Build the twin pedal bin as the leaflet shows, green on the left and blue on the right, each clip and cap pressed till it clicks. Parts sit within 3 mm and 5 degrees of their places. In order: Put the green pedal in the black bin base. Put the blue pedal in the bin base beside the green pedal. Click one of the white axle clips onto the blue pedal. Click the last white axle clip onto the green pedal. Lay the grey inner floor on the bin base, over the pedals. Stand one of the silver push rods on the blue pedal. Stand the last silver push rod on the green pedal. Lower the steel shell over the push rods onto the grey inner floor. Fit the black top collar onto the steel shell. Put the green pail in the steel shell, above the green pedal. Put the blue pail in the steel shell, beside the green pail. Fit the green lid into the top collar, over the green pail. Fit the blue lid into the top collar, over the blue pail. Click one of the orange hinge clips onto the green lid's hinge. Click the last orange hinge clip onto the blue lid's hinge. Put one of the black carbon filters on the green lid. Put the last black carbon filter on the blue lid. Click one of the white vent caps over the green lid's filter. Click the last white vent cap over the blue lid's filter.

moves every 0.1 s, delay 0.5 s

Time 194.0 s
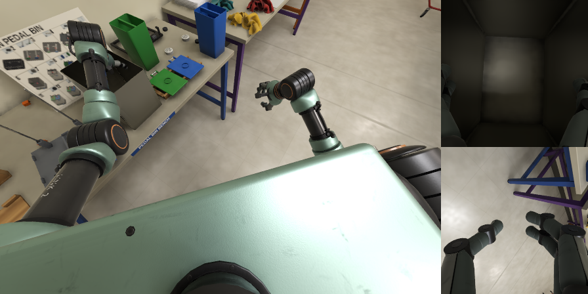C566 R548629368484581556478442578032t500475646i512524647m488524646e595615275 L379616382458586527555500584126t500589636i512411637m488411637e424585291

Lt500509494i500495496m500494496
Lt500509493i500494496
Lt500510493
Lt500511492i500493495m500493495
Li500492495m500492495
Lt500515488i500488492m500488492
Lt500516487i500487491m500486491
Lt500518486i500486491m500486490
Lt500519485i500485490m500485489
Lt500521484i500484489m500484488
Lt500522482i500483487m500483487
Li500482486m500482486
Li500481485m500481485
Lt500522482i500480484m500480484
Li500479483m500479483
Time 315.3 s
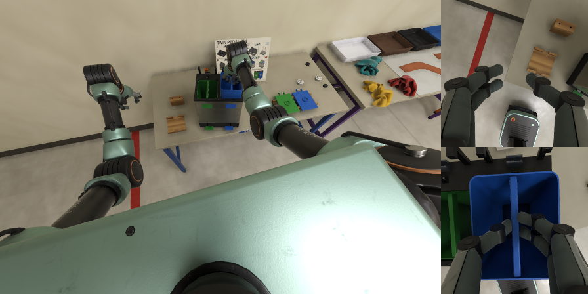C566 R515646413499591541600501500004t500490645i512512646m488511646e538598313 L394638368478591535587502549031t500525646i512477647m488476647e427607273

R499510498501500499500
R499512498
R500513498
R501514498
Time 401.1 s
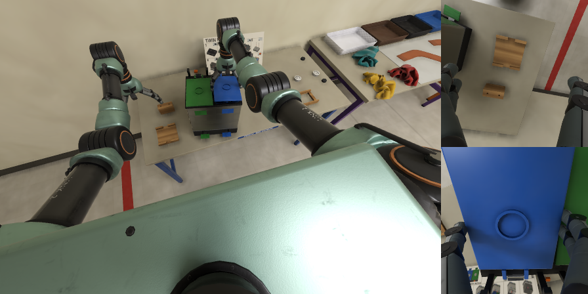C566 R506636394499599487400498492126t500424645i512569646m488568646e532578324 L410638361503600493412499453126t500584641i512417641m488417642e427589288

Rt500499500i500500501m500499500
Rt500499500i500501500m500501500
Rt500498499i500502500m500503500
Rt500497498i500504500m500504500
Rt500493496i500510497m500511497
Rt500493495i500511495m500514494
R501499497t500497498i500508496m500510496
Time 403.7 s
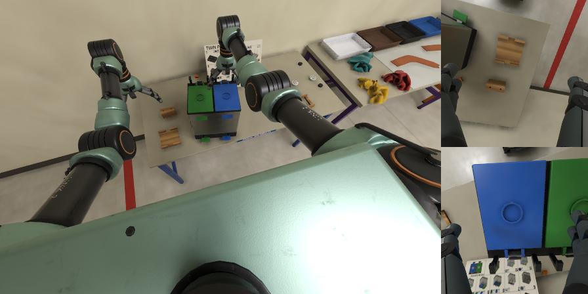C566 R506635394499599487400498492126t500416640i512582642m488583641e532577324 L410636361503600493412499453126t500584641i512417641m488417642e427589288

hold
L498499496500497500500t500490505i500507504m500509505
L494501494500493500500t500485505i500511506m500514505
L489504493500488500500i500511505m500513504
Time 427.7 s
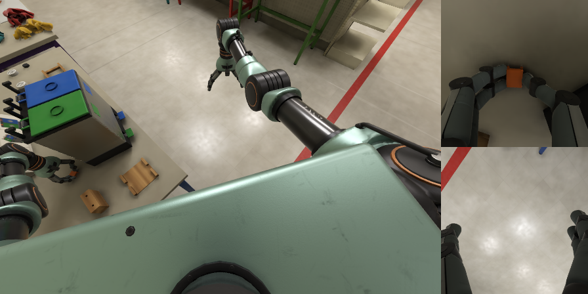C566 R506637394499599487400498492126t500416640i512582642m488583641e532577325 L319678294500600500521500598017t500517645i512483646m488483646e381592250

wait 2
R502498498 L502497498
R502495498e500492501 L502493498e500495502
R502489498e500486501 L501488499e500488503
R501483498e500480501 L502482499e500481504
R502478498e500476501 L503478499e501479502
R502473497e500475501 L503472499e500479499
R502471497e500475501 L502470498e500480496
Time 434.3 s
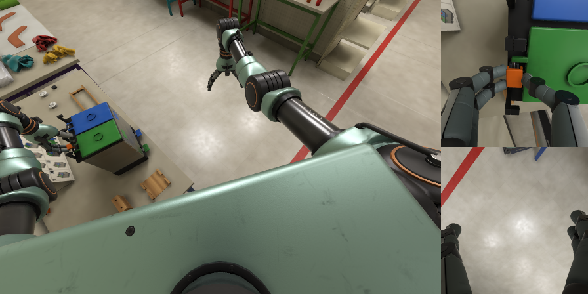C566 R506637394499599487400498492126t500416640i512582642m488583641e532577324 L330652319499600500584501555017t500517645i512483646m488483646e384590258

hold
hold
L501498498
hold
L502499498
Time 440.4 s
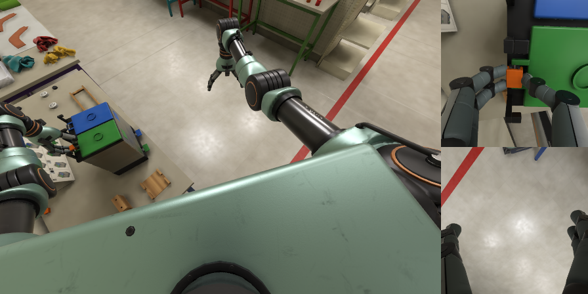C566 R506637394499599487400498492126t500416640i512582642m488583641e531577325 L329655319500600501584499554016t500517644i512483646m488483646e384588261

L499500500500500500500t500479490m500517493
hold
hold
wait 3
L501500499
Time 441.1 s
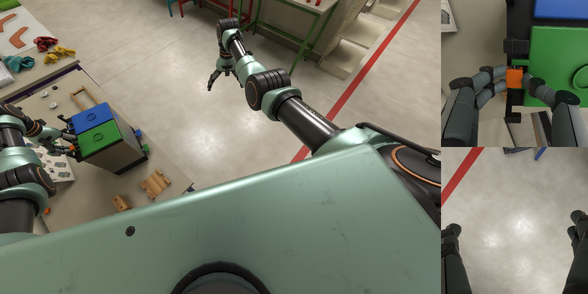C566 R506637394499599487400498492126t500416640i512582642m488583641e531576325 L329655319500600501584499554016t500517644i512483646m488483646e383588261

L501500498
hold
L501499498
hold
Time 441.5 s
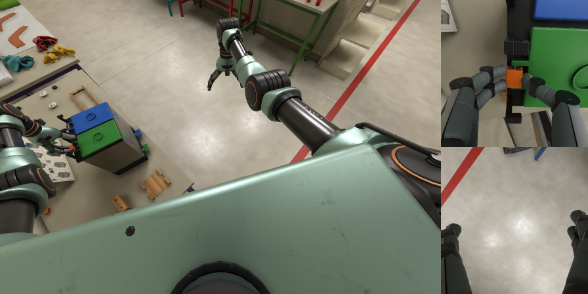C566 R506637394499599487400498492126t500416640i512582642m488583641e532577325 L329655319500600501584499554016t500517644i512483646m488483646e384588261

hold
L501499498
hold
hold
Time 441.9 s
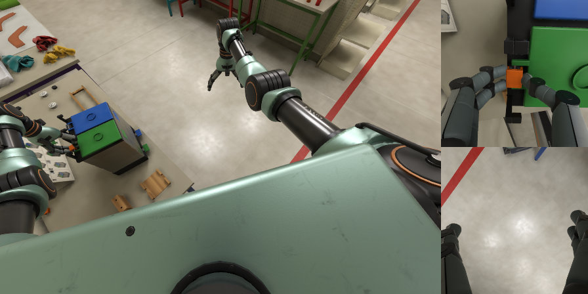C566 R506637394499599487400498492126t500416640i512582642m488583641e532577325 L329655319500600501584499554016t500517644i512483646m488483646e384589259

L501500498
L501502498
L501505498
L501508498
L502509498
L502510498
L501512498
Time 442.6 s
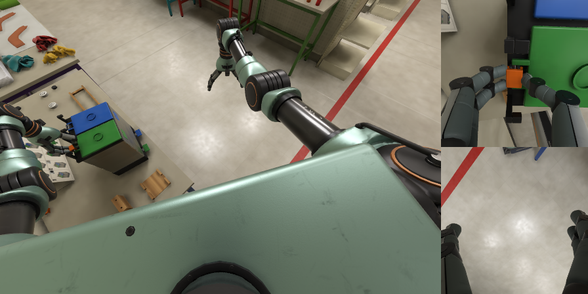C566 R506637394499599487400498492126t500416640i512582642m488583641e532577324 L329655318500600501584499554016t500517644i512483646m488483646e384589259

hold
L501513498
L501514498
hold
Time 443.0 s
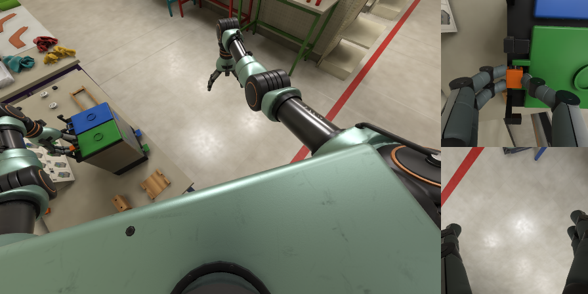C566 R506637394499599487400498492126t500416640i512582642m488583641e531577325 L329655319499600502584500554016t500516643i512483646m488483646e383589260

hold
hold
L500514497
hold
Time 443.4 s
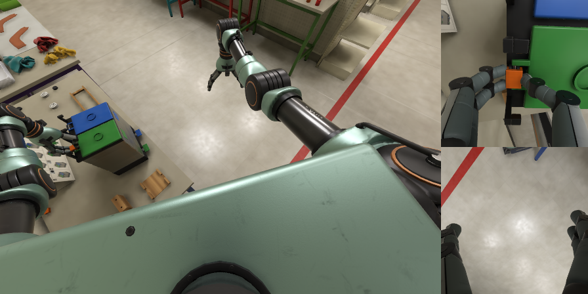C566 R506637394499599487400498492126t500416640i512582642m488583641e530576326 L328656320499600502584499554016t500515643i512482646m488483646e383589261

hold
L501515498
hold
hold
L500514497
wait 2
L499507499
L500511498
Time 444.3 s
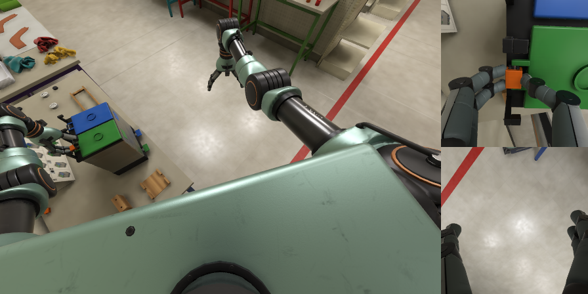C566 R506637394499599487400498492126t500416640i512582642m488583641e530576326 L328656320499600502584499554016t500515643i512482646m488483646e383588262

L501511498
L501510497
hold
L500509497
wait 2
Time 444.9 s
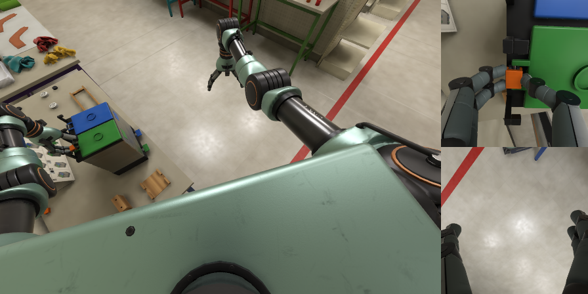C566 R506637394499599487400498492126t500416640i512582642m488583641e531576326 L329656319499600502584500554016t500516643i512482646m488483646e383589261

hold
hold
hold
hold
hold
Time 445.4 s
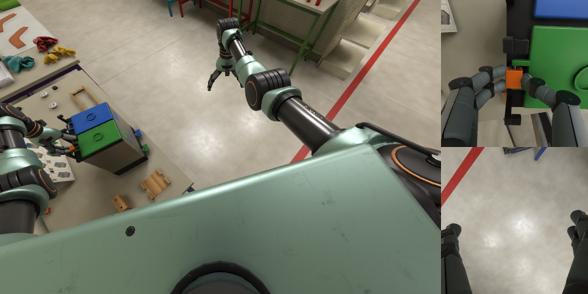C566 R506637394499599487400498492126t500416640i512582642m488583641e531576325 L329656319499600502584500554016t500516643i512482646m488483646e383589260

L501507498
L501505497
L501504497
L501502498
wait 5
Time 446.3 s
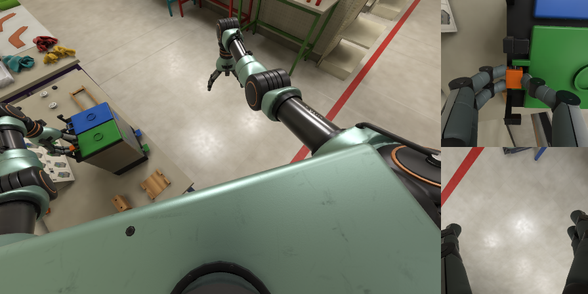C566 R506637394499599487400498492126t500416640i512582642m488583641e531577325 L329655319500600501584500554016t500516643i512483646m488483646e384590259

hold
hold
L501501498
hold
L501500498
L501499498
L501498498
L501497498
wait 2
Li500516494m500516494
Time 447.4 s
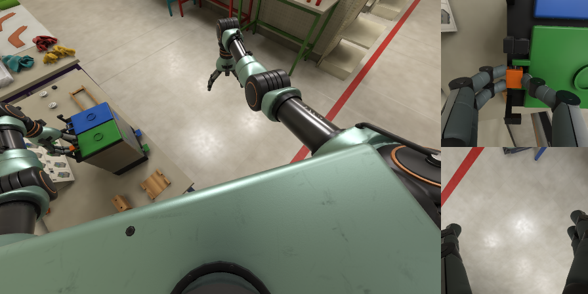C566 R506637394499599487400498492126t500416640i512582642m488583641e532577325 L330655318500600501584500554016t500516644i512483646m488483646e384590259

hold
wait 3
L501496498
L501495498
L501494498
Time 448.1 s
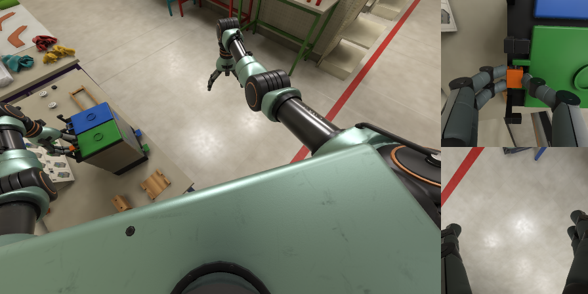C566 R506637394499599487400498492126t500416640i512582642m488583641e532577324 L330655318500600501584500554016t500517644i512483646m488483646e384590258

L501493497
hold
hold
hold
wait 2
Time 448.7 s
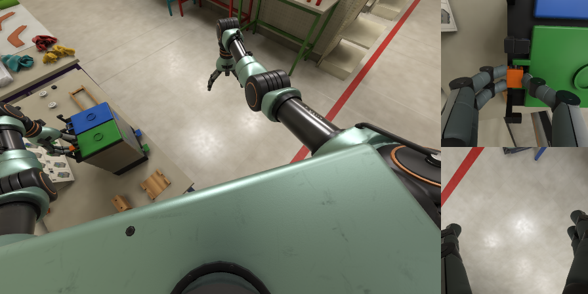C566 R507637394499599487400498492126t500416640i512582642m488583641e532577324 L330655318500600501584499554016t500517644i512483646m488484646e385590258

hold
hold
L503497498
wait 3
L502498498
hold
hold
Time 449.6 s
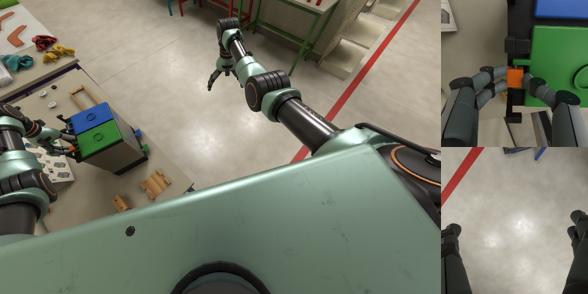C566 R507637394499599487400498492126t500416640i512582642m488583641e532577324 L330655318500600501584499554016t500517644i512483646m488484646e385590257

hold
hold
hold
hold
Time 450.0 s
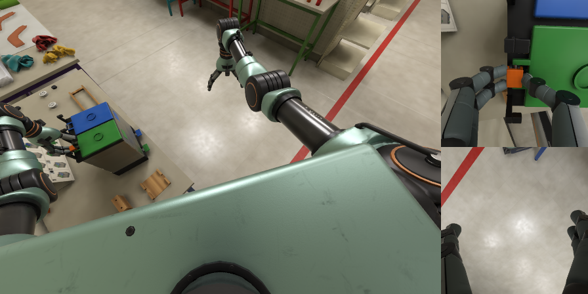C566 R507637394499599487400498492126t500416640i512582642m488583641e532577324 L330655318500600501584499554016t500517644i512483646m488484646e384590258

hold
Lt500482492i500512496m500513496
Lt500493498i500505499m500505499
Lt500501500i500499500m500499500
Lt500502500i500498500m500498500
Lt500504500i500497500m500497500
Lt500505500i500496499m500496499
Lt500512501i500491500m500491500
L503498499t500514501m500491500
Lt500516502
Lt500513502i500497500
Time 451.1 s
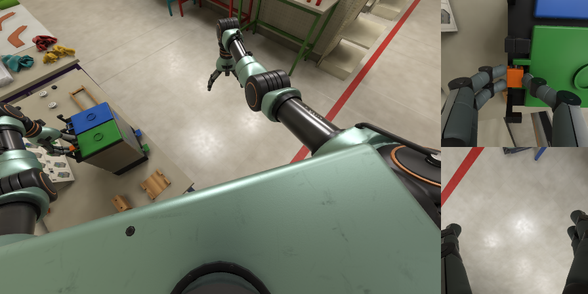C566 R506637394499599487400498492126t500416640i512582642m488583641e532577324 L330655318500600501584500554019t500518644i512481646m488482646e384590258

Lt500509501
Lt500505501
Lt500502501
Lt500499501
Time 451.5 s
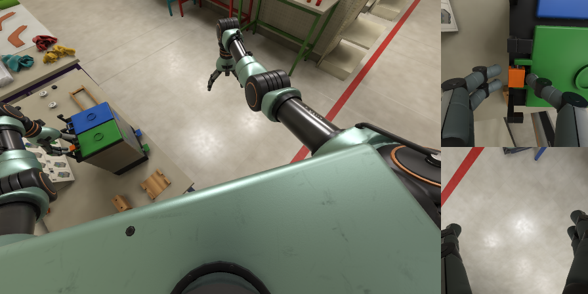C566 R507637394499599487400498492126t500416640i512582642m488583641e532577325 L330655318500600501584499554040t500530644i512473646m488472646e385590259

Lt500498500
Lt500497500
Lt500496500
Lt500495500
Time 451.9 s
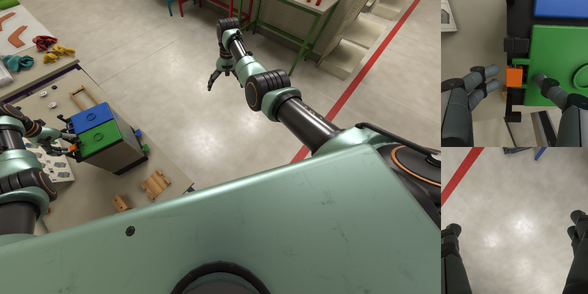C566 R506637394499599487400498492126t500416640i512582642m488583641e532577324 L330655318500600501584499554049t500537646i512471646m488471646e384590259

Lt500495500
L501495497t500494499i500503500m500503500
L500486497t500494499
L500475496500499500500t500498499i500501500m500501500
L500465495500496500500t500492498i500505499m500505499
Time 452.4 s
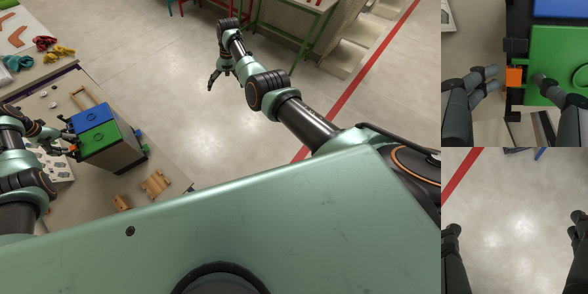C566 R506637394499599487400498492126t500416640i512582642m488583641e532577324 L330655318500600501584499554046t500535646i512471646m488471646e384590259

L501466490500492500500t500499500i500501500m500501500
L502475484500487500500t500494499i500505499m500505499
L502486480500484500500t500501501i500499501m500499501
L502492479500482500500
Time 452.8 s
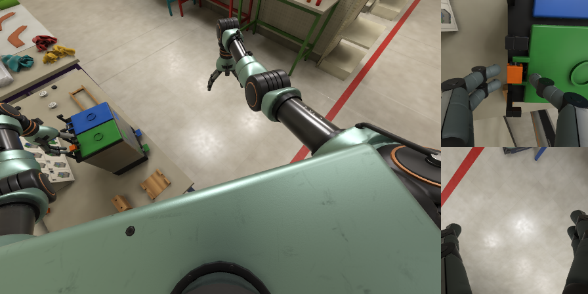C566 R506637394499599487400498492126t500416640i512582642m488583641e532577324 L330650318500600501584499554038t500529645i512474646m488473646e384590257

L502495479499482500500
L502497479499481500500
L503498479500482500500
L503498479500482500500t500501500
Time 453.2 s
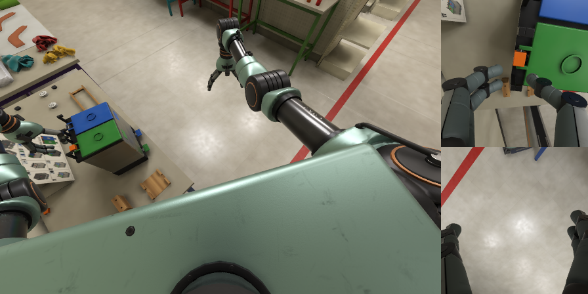C566 R506637394499599487400498492126t500416640i512582642m488583641e532577324 L329640313500600501574499567030t500524644i512477646m488477646e380591250

L502498479500482500500
L502498479500482499500
L502498479500482499500
L502498479500482500500
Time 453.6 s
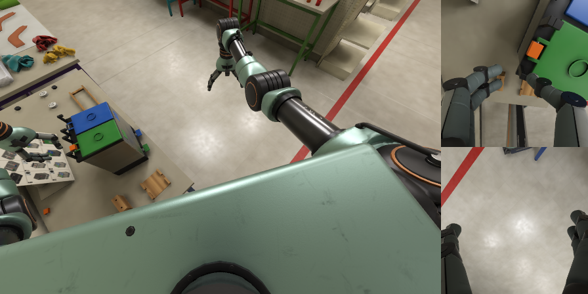C566 R506637394499599487400498492126t500416640i512582642m488583641e532577324 L330639305499600500556500583034t500526645i512475647m488475647e378592243

L502498479500482500500
L502498479500482500500
L502498481500483500500
L502499483500485500500
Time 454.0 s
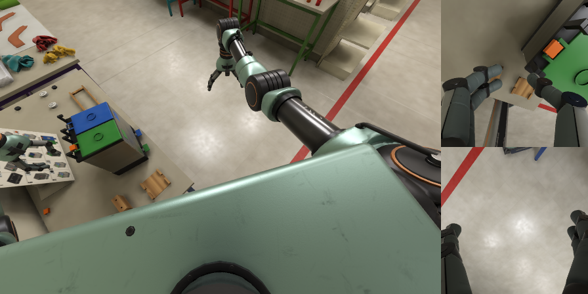C566 R506637394499599487400498492126t500416640i512582642m488583641e532577325 L330639297500600500534500594035t500527645i512475647m488475647e375592232

L502498486499488500500
L501498490499492500500
L501498493500496500500
hold
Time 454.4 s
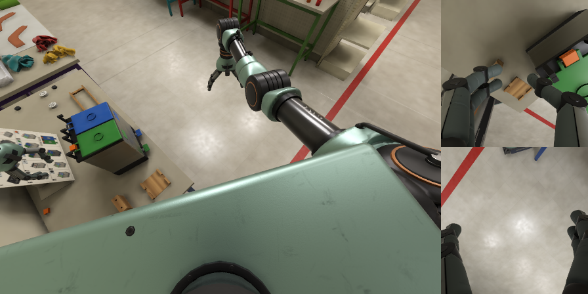C566 R507637394499599487400498492126t500416640i512582642m488583641e532577325 L330638288499600500505500600035t500527645i512475647m488475647e371586219

hold
hold
B501498501
B503493506
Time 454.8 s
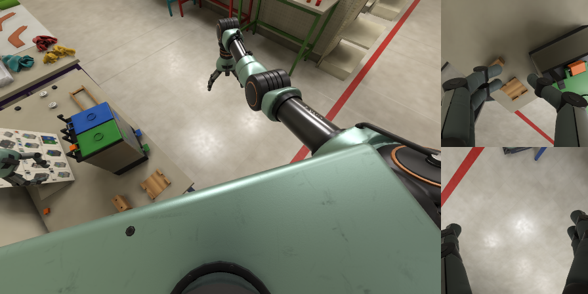C566 R507637394499599487400498492126t500416640i512582642m488583641e532577325 L330638284499600499493501600035t500527645i512475647m488475647e370583215

L503498499500499500500 B506484513
L504498500 B509474520
B512465527
B516456534
B519450538
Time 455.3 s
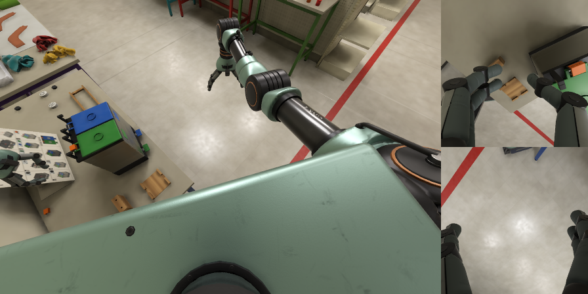C566 R507637394499599487400498492126t500416640i512582642m488583641e533577326 L330638284499600499493501600035t500527645i512475647m488475647e370582214

B522443544
B523439548
B525436551
B526434552
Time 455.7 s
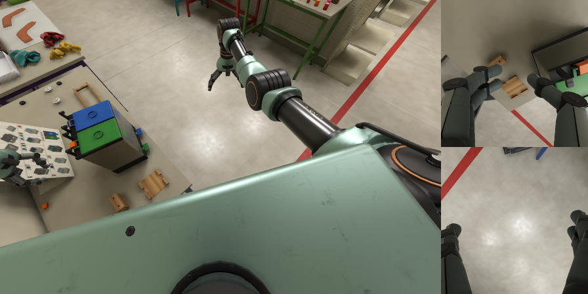C566 R508636395500599487400498492126t500416640i512582642m488583641e534577326 L331639285500600499492501600035t500527645i512475647m488475647e371582215

B527433553
B526433553
B525435551
B524438549
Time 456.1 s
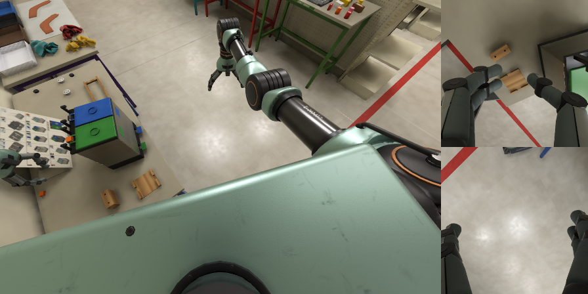C566 R507637394499599487400498492126t500416640i512582642m488583641e533576328 L330638284499600499492501600035t500527645i512475647m488475647e373583214

B522444544
B520448541
B517455536
L500499498 B513463529
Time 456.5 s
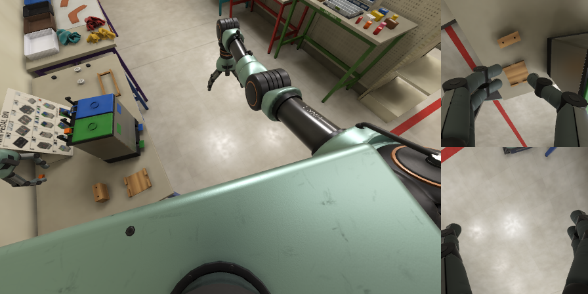C566 R506637394499599487400498492126t500416640i512582642m488583641e532576325 L330638284499600499492501600035t500527645i512475647m488475647e369582214

B511470523
B507480516
B504490508
B502497503
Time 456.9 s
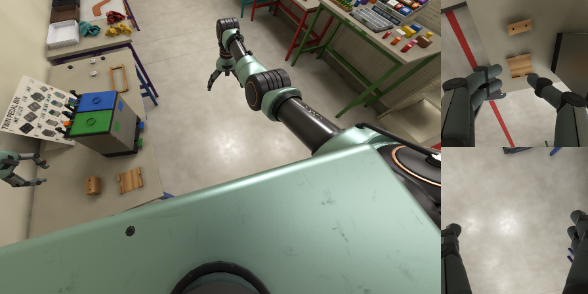C566 R506637394499599487400498492126t500416640i512582642m488583641e531576325 L330638284499600499492501600035t500527645i512475647m488475647e369582214

B505498502
B509497505
B515495508
B520494510
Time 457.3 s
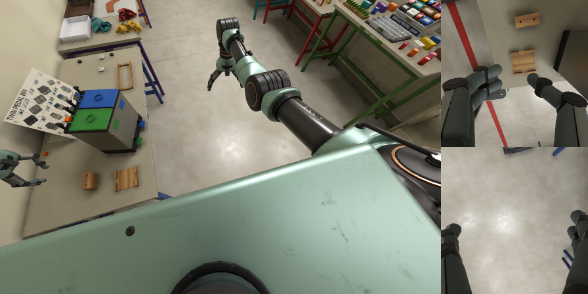C566 R506637394499599487400498492126t500416640i512582642m488583641e531577324 L329638284499600499492501600035t500527645i512475647m488475647e368582213

B526492512
B530490515
B535489518
B538488520
